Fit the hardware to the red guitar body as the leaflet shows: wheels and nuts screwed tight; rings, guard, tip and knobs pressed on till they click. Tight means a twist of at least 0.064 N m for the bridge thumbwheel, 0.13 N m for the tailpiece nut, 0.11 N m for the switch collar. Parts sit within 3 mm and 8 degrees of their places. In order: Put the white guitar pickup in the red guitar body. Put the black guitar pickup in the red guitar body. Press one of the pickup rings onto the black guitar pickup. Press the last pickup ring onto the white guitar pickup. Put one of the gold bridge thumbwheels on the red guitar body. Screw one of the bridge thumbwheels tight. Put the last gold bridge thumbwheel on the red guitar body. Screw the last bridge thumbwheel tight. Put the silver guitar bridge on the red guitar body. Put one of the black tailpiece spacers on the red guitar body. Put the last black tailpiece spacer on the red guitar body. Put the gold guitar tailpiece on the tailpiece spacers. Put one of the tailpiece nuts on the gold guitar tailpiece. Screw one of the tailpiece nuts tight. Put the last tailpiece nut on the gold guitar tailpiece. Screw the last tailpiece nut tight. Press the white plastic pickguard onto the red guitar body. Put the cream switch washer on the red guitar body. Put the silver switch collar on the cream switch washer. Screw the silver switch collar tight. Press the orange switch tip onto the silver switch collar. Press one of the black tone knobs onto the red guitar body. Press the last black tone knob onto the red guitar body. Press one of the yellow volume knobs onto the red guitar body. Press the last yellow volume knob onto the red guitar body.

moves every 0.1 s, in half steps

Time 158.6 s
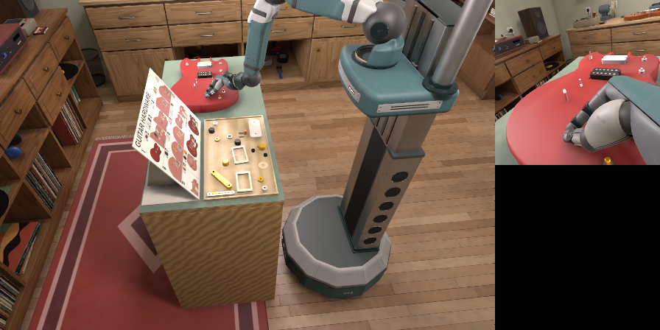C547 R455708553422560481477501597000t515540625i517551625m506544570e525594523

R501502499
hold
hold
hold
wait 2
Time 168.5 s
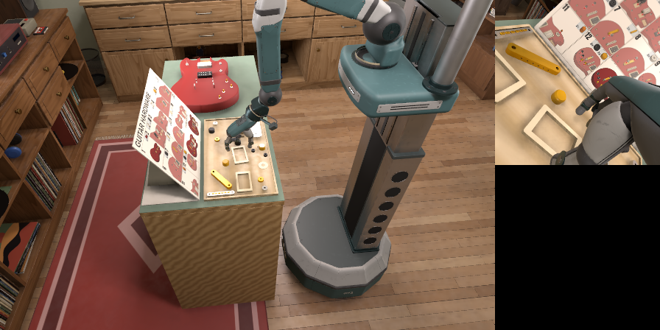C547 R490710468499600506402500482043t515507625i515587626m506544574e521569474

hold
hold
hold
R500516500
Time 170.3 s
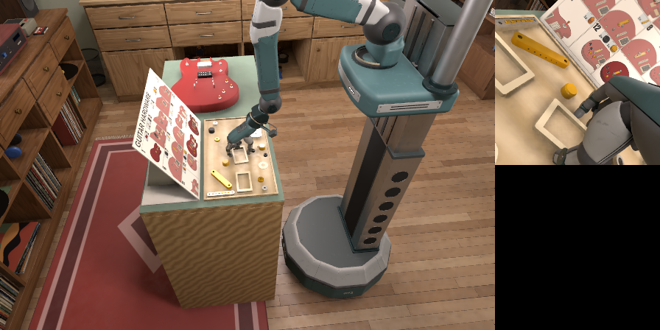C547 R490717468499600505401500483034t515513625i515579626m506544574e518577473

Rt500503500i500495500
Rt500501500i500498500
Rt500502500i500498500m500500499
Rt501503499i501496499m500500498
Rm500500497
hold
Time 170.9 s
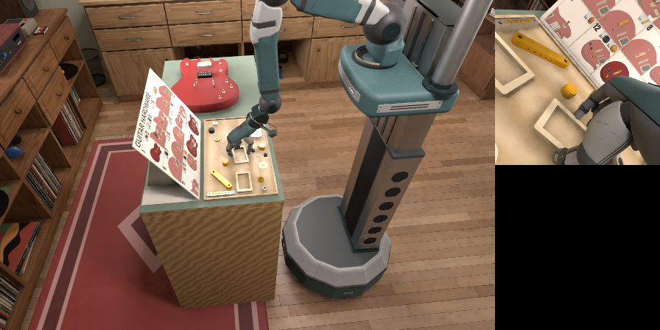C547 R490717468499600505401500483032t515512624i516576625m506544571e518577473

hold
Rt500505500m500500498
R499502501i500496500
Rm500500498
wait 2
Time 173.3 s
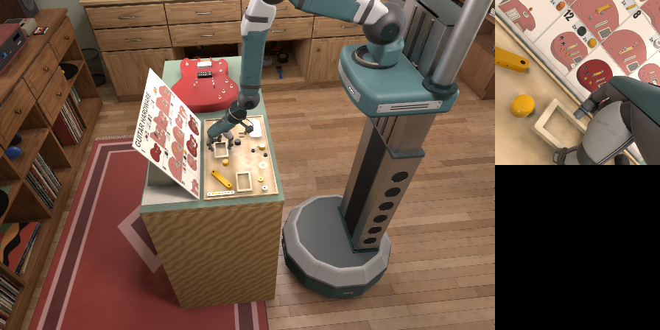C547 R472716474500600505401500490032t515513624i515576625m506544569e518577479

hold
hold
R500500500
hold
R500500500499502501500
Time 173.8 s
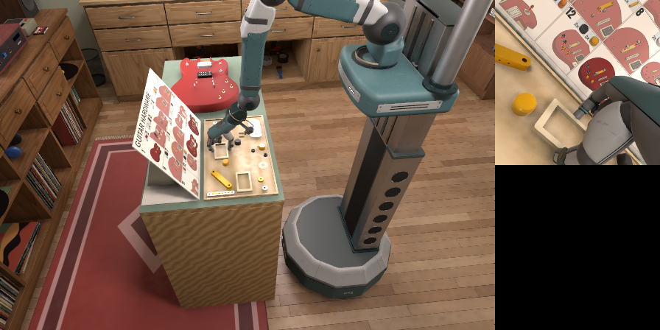C547 R472717474499600505401500490032t515513624i515576625m506544569e517578479

R500500503492514500500
R500500506483524498500t500504500i500497500
R500500506479530499500t500503500
R500500506477532501500
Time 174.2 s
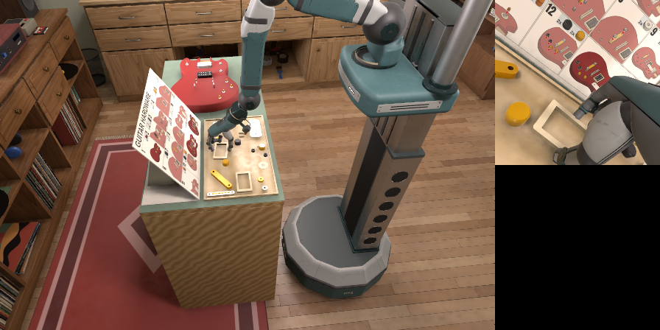C547 R472717474499600494400500507032t515513624i515577626m506544569e517578480

R502500504478532504500m500500501
R502500504478532504500
R502500504478530504500
R503502506478530507500
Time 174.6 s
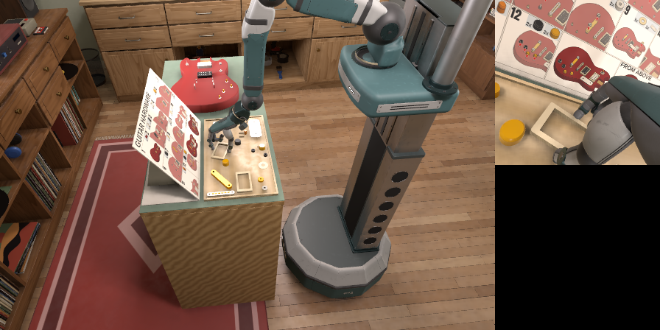C547 R472717475494597478404500529032t515513624i515577626m506544570e517579481

R504502504478530509500
R504502504476530511500
R504502504476528511500
R504502504476528514500
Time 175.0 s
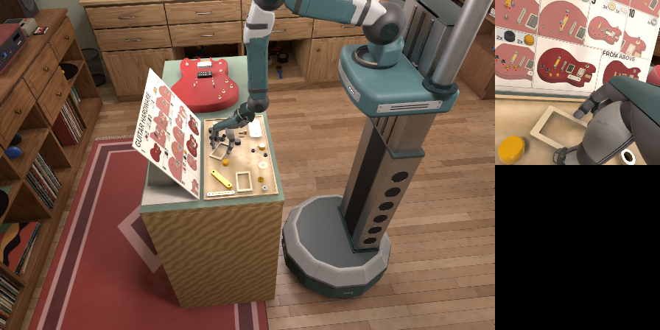C547 R472717475481592465412500548032t515513624i515577626m506544570e516582482

R504504504476526514500
R504504504475526515500
R506504503475524518500
R506504503475522521500
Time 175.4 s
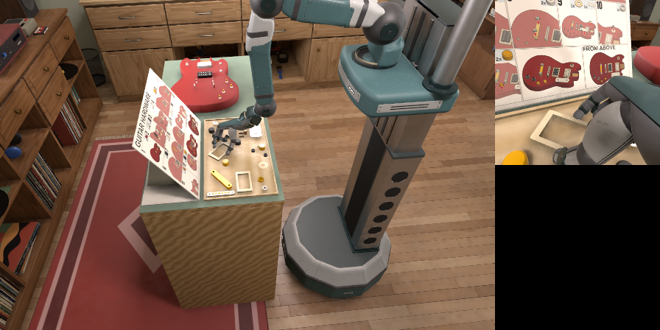C547 R473718475463581454422500563032t515513624i515576626m506544570e515588483

R506506503477520522500
R506506503475520524500
R504506501474518525500
R503506503477514525500
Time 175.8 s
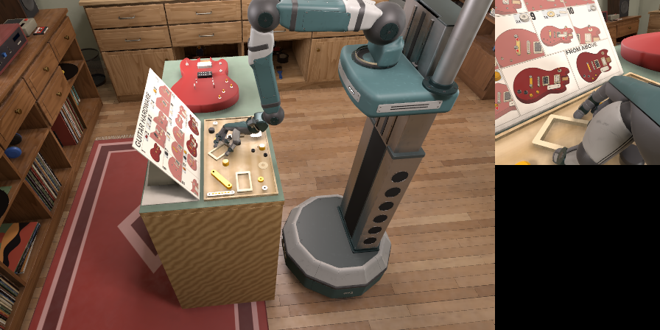C547 R473718475447567448431500572032t515513624i515576626m506544570e513597483

R501504501485508516500
hold
R500500500
R500500500500500500500
Rt499504500i500497500
hold
Rt499504500i500496499
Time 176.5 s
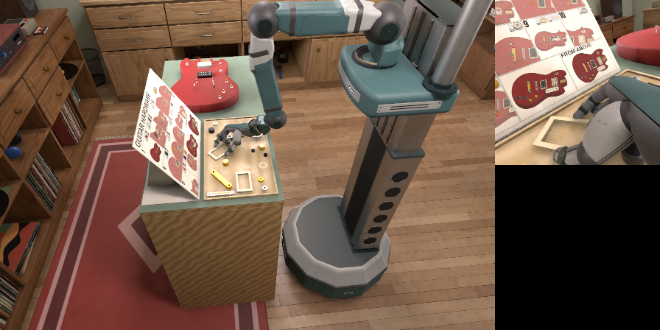C547 R473718475440559446433500575030t515514624i515575626m506544570e513602483

Rt499504500i500495499
Rt500505499i501495499m500500499
R500494500
R500488500
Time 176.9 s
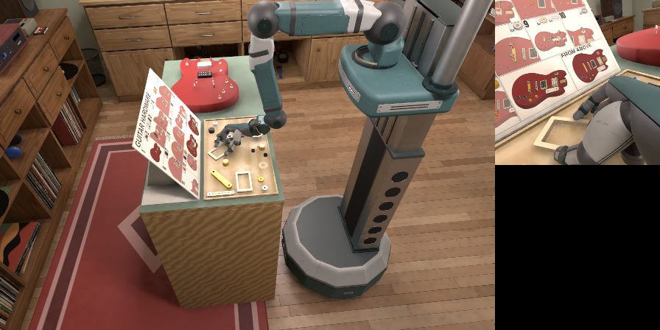C547 R473718475440559446433500575027t515516624i516573625m506544569e513602483

R500486500
R500488500t500502500i500497500
R500492500t500502500m500500499
Rt500503501i499498501m500500506
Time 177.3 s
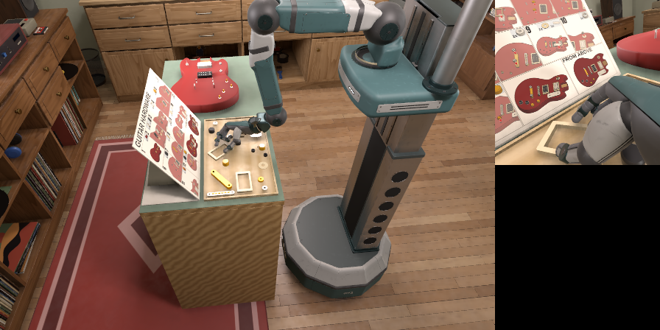C547 R473715475440560446433500575022t515520624i516569625m506544569e513599483

Rt500503501i499497501m500500506
Rt500504500i500496500
Rt500505500i500494500
Rt500505500i500494500
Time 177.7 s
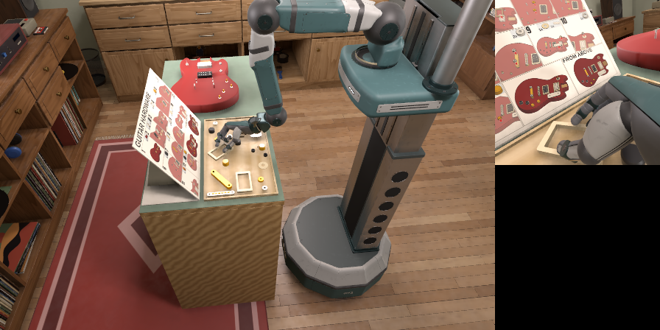C547 R473715475440560446433500575015t515524624i516565626m506543574e513599483

Rt500493500i500511500
Rt500481500i500524500
hold
hold
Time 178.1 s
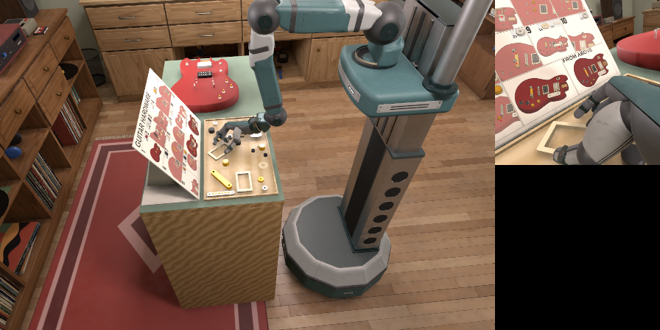C547 R473715475440560446433500575037t515511625i515583626m506544575e513599483

hold
hold
hold
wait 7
R500508500503498497500
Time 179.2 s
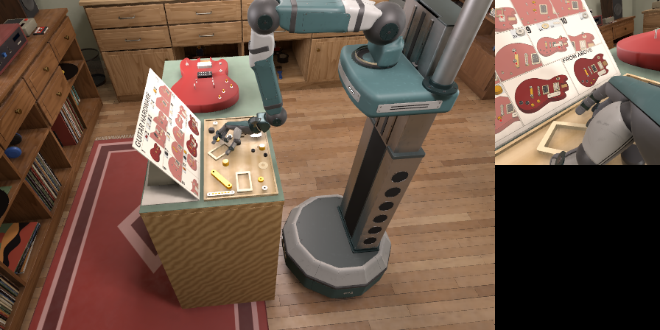C547 R473715475440560447433500575044t515507624i515587626m506544575e513599483

R499516501505496494500
R497518500505498494500
R500514500
hold
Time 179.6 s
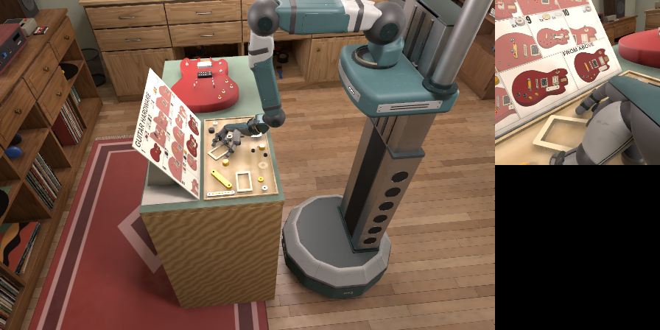C547 R473718475443563447432500574044t516507624i516587626m506544575e513600483

Rt499500500
R500504500i499499499
Rt498500500
hold
Rt497500500
Rt498505500i499493500
R501502501
R501500501
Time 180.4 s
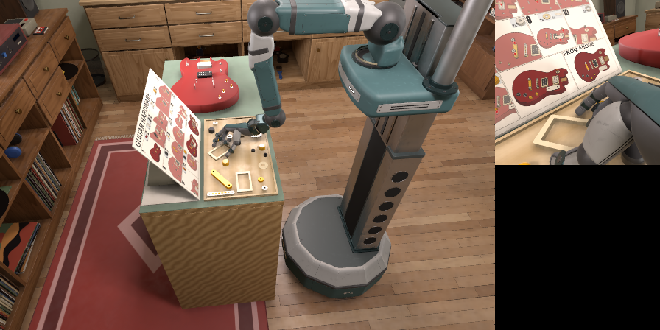C547 R473718475443563447432500573040t516509624i515584625m506544575e513600483

Rt499504500i500494500
R500502500500500500500t499504500i500495500
Ri500495500
Rt499504500i500495500
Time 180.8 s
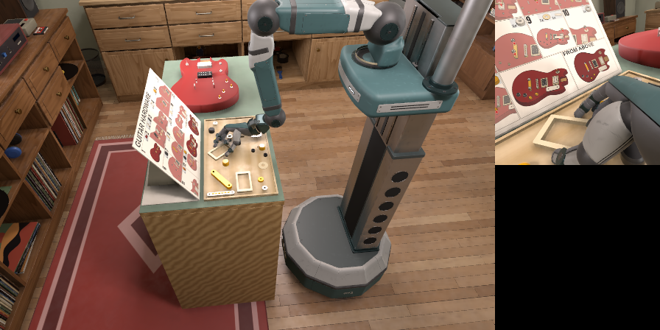C547 R473718475443563447432500574034t516512624i515578625m506544575e513600483

Rt499504500
Rt499501500i500499500
Rt499505500i500496500m500500498
Rt499508499i500493499m500500497
Rm500500497
Rt499509499i500491499m500500497
R500500500m500500497
Rm500500497
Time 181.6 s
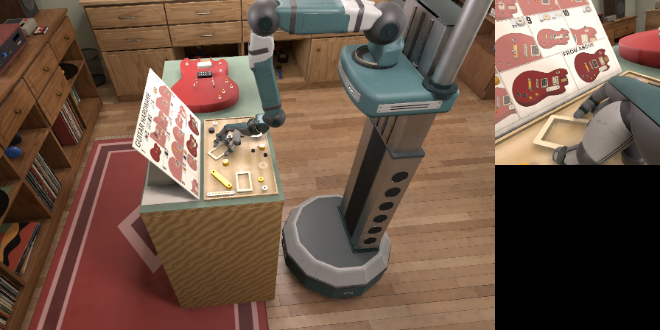C547 R473718475443563447432500574031t516514624i515576625m506544569e513600483

hold
Rm500500497
R500500500
R500498500
R500496500m500500497
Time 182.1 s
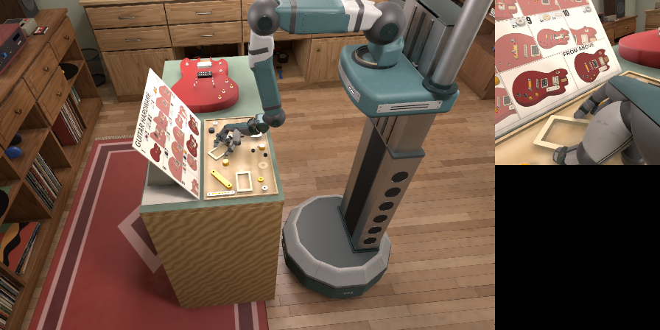C547 R473718475443563447432500574031t515514624i515576625m506544566e513600483

R500494500
R500492500
R500492500t501508499i501492499m500501498
R500492500
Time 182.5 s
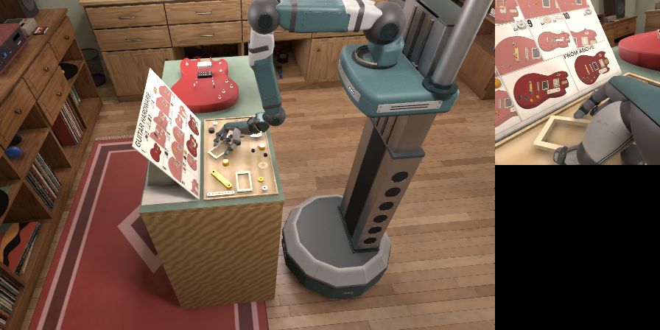C547 R473716475443563447432500574031t515514624i515576625m506544563e513599483

R500492500
R500494500
hold
hold
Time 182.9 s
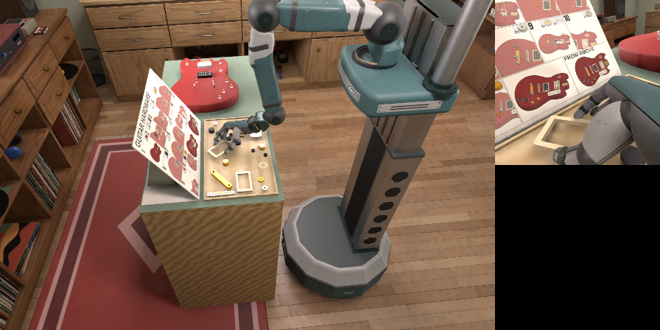C547 R473715475443563447432500574032t516514624i515576625m506545562e513597483

R498482514500502500500
R494468530500506500500
R490464558500514500500
R486470583500518500500
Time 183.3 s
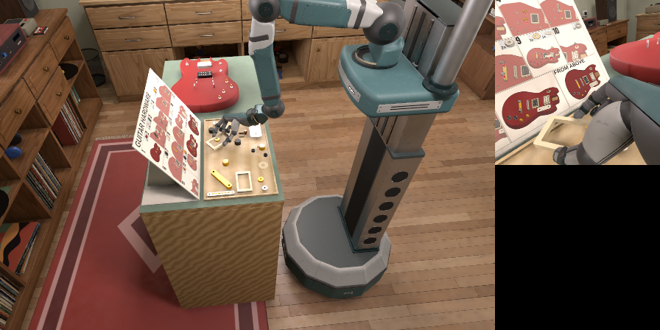C547 R471710483439563451437500578032t516514624i515576625m506545562e514592487

R483476598500522500500
R481480603500522500500
R482484605500522500500
R483484607500522500500
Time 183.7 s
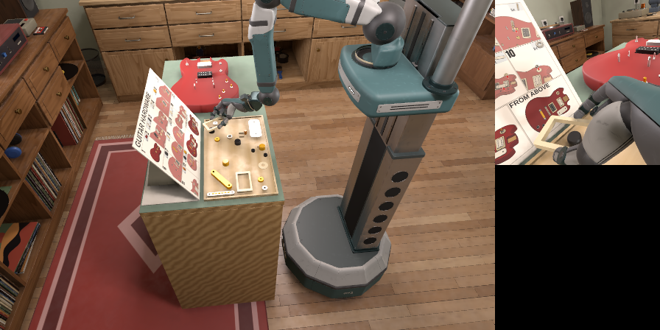C547 R467706504433563461450500587032t516514624i515576625m506545562e517587500

R482484608500522500500
R482484608500520500500
R482486608500520500500
R483486607500518500500
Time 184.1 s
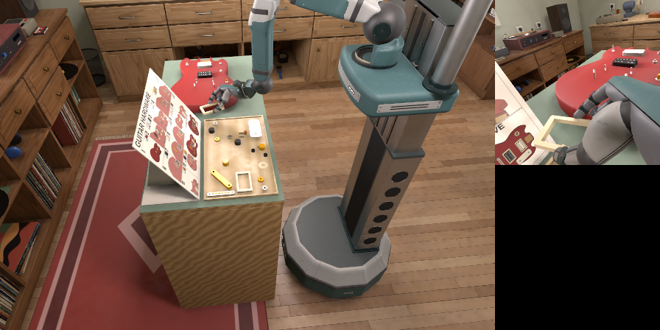C547 R463703526428563471463501593032t516514624i515576625m506545562e521585511

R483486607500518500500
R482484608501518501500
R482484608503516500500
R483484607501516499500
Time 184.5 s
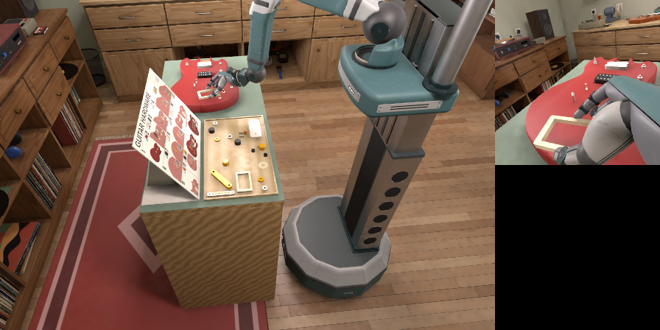C547 R458700548425563480474500597032t516514624i515576625m506545562e525584520

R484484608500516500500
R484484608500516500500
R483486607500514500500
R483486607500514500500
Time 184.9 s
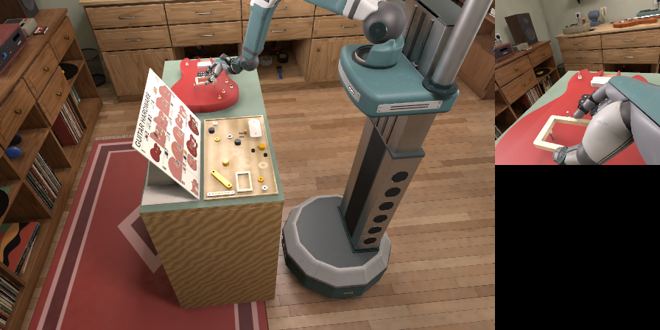C547 R454697570423562487484500599032t516514624i515576625m506545562e529585527

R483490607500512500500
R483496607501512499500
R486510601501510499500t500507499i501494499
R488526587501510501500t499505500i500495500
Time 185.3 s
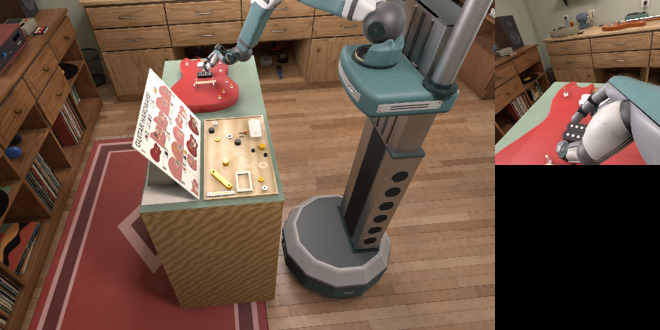C547 R450697590423563493492500600018t516523623i516567624m506545562e532591534

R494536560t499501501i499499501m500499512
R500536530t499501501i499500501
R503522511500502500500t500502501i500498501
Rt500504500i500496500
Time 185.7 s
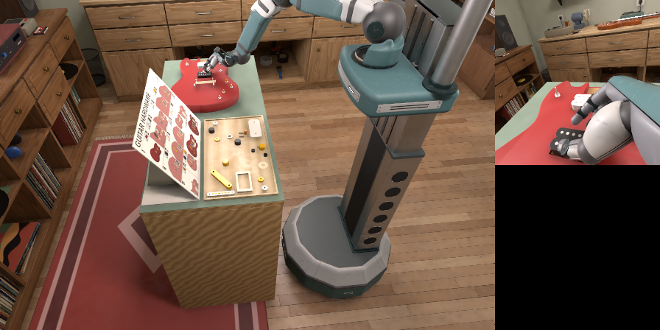C547 R449703596422562495494500600014t515525624i515565625m506544574e533601537

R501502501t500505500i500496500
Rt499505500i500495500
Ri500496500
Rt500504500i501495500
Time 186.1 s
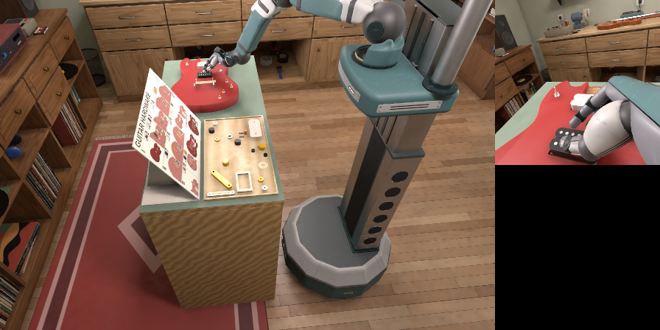C547 R450703596422562495494500600006t515531624i516560625m506544574e533601537

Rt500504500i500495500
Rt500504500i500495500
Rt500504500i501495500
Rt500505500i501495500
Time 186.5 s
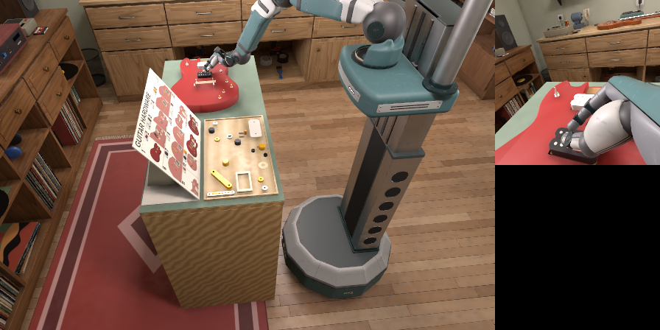C547 R450703596422562495494500600000t515535624i516554626m506544574e533601537

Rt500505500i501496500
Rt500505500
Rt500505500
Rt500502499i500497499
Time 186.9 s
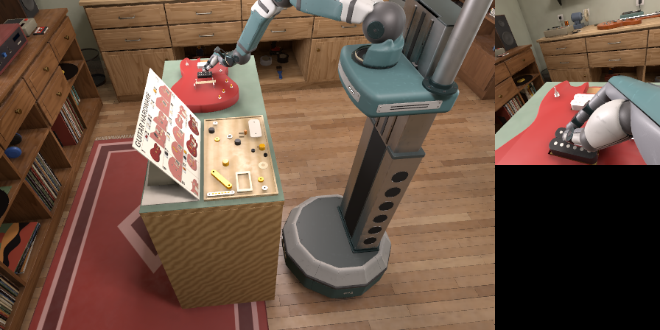C547 R450703596422562495494500600000t515540625i517552626m506544574e533601537

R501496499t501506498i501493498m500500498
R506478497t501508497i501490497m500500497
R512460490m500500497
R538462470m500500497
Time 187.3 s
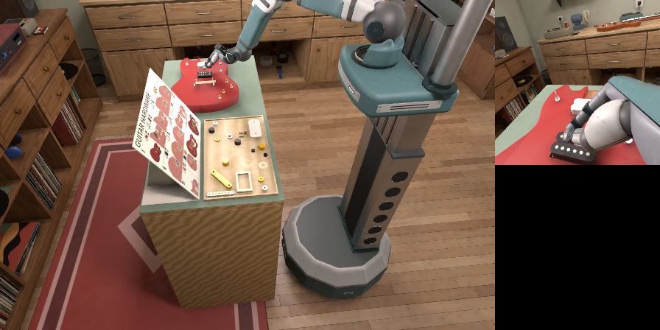C547 R452698595422562496494500600000t515539624i517549625m506544571e534596536

R567480448t501506499i501497499m500500497
R582496434t500505499i500498499m500500497
R585506432500500500500m500500499
R581514433t500503499i499501500m500500502
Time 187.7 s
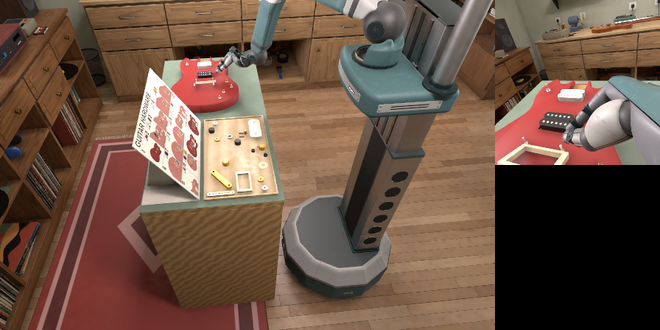C547 R469697582422562496495500600000t515539625i517549625m506544569e536585536

R574514438500500500500i500501500m500500504
R555510453m500500504
R536508467t501505499i500500501
R516506482
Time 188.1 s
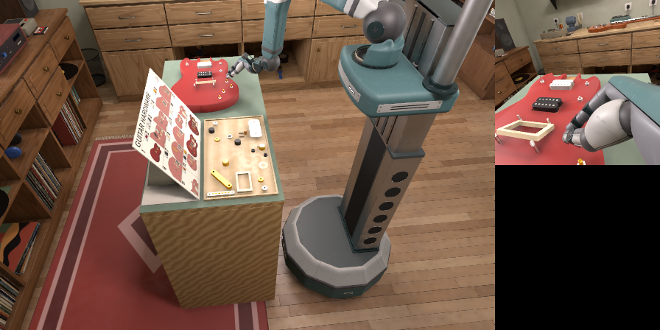C547 R479699574422563497495499600000t515539625i517551626m506544573e536582536

Rt501510497i501493498
Rt501510497i501490497m500500497
R500500500
Rm500500497 B500500501
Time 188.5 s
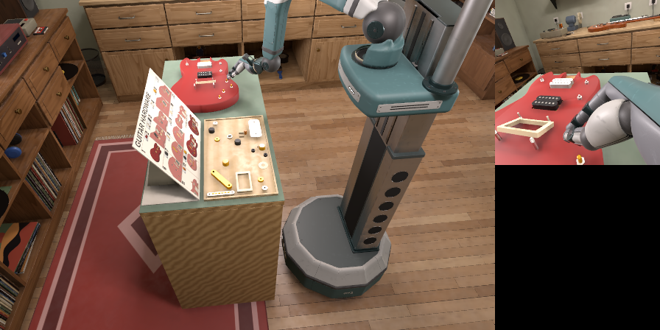C547 R479699573422563497495500600000t515540625i517550625m506544570e536583535

Rt501504499i501497499m500500497 B500500504
Rt501503499i500499500m500500498 B500500510
Rm500500501 B500500517
Rt501504499m500500503 B500500524
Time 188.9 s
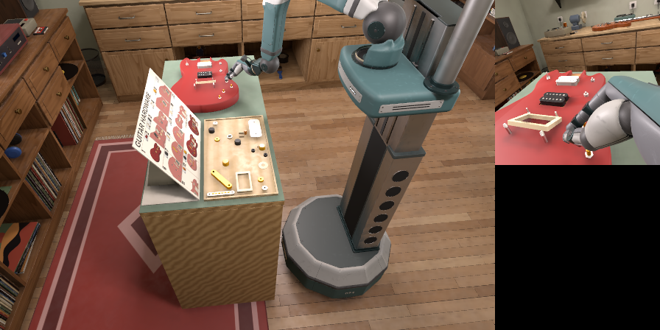C547 R476699569422563494492500600000t515540625i517551625m506544569e535583534

R499500499t501509498i501494498m500500502 B500500531
Rt501509497i501493497m500500499 B500500538
Rt501508498i501494498m500500497 B500500544
Rt501502499i500501500m500500499 B500500550
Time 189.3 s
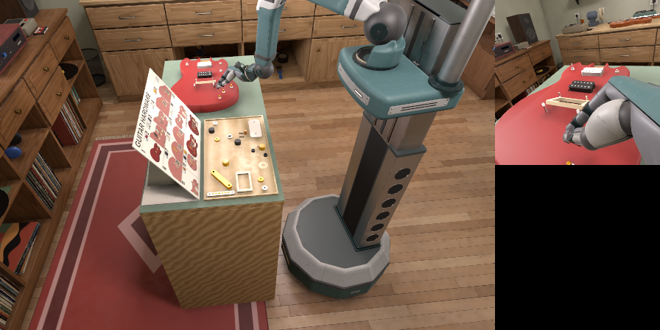C547 R467699553423562485481500598000t514539625i517549625m506544569e530583525

R501500499i500501500m500500502 B500500556
R500500497m500500504 B500500562
Rm500500504 B500500567
B500500571
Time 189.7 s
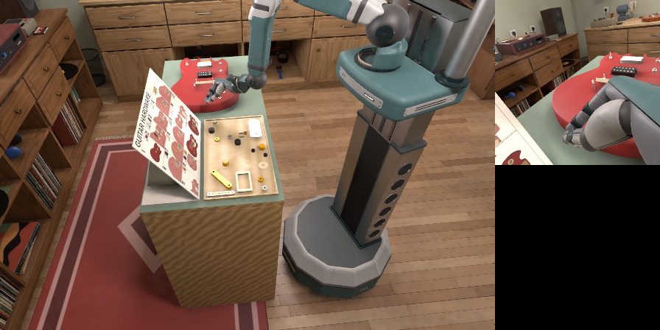C547 R457699525427562471463500593000t515538625i517550625m506544573e524583510

Rt501504499m500500502 B500500575
B500500579
B500500583
B500500585
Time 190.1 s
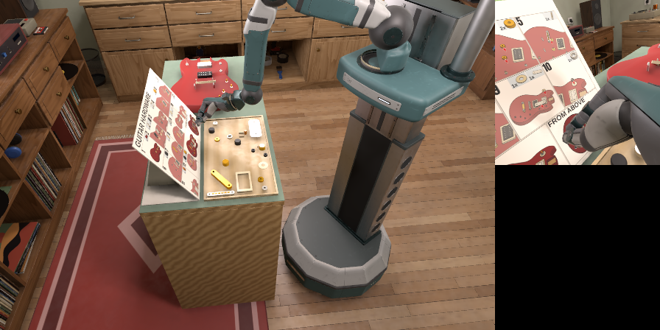C547 R451699489436562456443500582000t515538625i517550625m506544574e520583490

B500500587
B500500589
B500500589
B500500589
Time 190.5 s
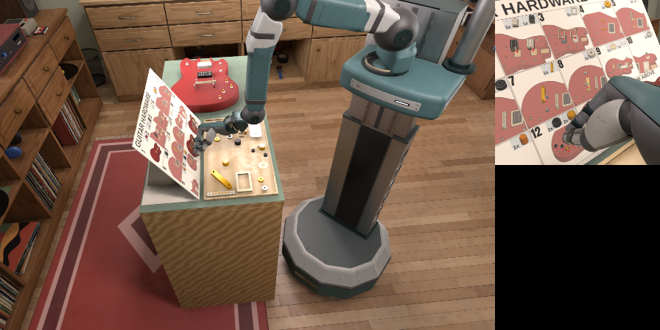C547 R455699448449562441424500565000t515538625i517550625m506544574e521583466

R501498499 B500500589
B500500589
B500500588
B500500585
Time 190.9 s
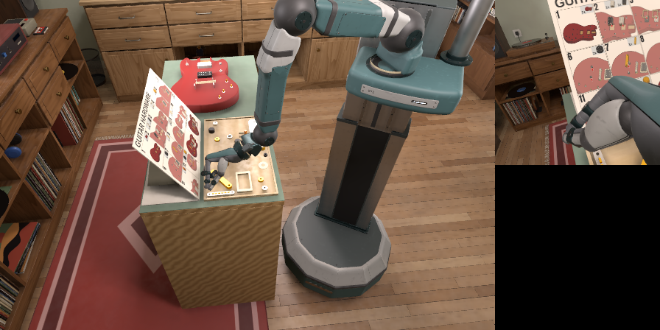C547 R469699409466562430410500544000t515538625i517550625m506544574e528582443

B500500582
B500500580
R500500500 B500500576
B500500571
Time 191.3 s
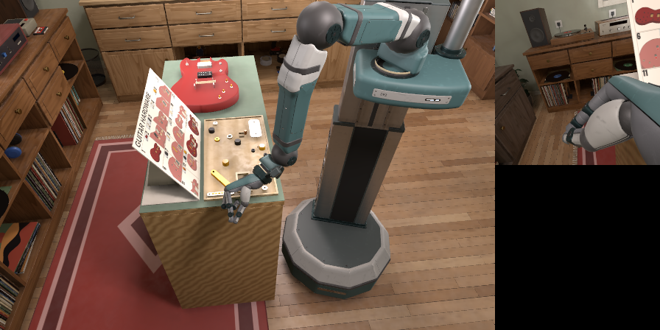C547 R489699379482562424403500523000t515538625i517550625m506544574e539582425

B500500566
B500500562
R500500500 B500500557
B500500550
